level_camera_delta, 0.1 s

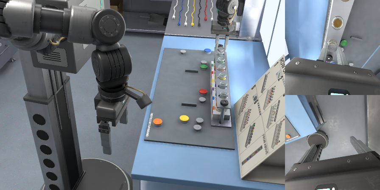R -69 596 672, 0 100 0, -28 0 -96, 110. L 371 770 1484, 0 100 0, -99 0 14, 29. Base. Camera 915, 0 58 82, 100 0 0

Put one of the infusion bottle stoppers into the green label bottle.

R500500500 L500505500500500500491 B500500500
